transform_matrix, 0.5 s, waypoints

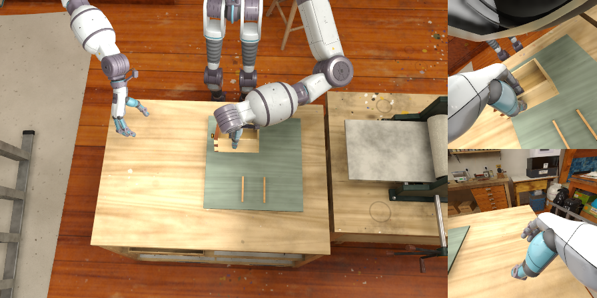R 561 -334 121, 22 51 -83, 91 -42 -1, 82, tips 21 6 153, 30 109 155, 6 109 155. L 615 74 139, 43 6 -90, 90 7 43, 3, tips 20 -48 153, 28 -70 155, 6 -72 154. Base. Camera 1197 116 1636, -34 -5 -94, -11 99 -2
right matrix: 0.351 0.909 0.223 0.561 0.750 -0.416 0.514 -0.334 0.561 -0.013 -0.828 0.121; gripper: 0.082; thumb: 0.021 0.006 0.153; index: 0.030 0.109 0.155; middle: 0.006 0.109 0.155
left matrix: -0.090 0.900 0.426 0.615 0.996 0.073 0.056 0.074 0.019 0.429 -0.903 0.139; gripper: 0.003; thumb: 0.020 -0.048 0.153; index: 0.028 -0.070 0.155; middle: 0.006 -0.072 0.154
base: 0.000 0.000 0.000

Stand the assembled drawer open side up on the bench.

right matrix: 0.350 0.910 0.224 0.560 0.750 -0.415 0.515 -0.334 0.561 -0.013 -0.827 0.122; gripper: 0.083; index: 0.030 0.110 0.154; middle: 0.006 0.109 0.154
left matrix: -0.085 0.990 0.108 0.645 0.996 0.083 0.022 0.079 0.012 0.110 -0.994 0.087; gripper: 0.000; thumb: 0.026 -0.084 0.135; index: 0.029 -0.043 0.142; middle: 0.007 -0.058 0.147
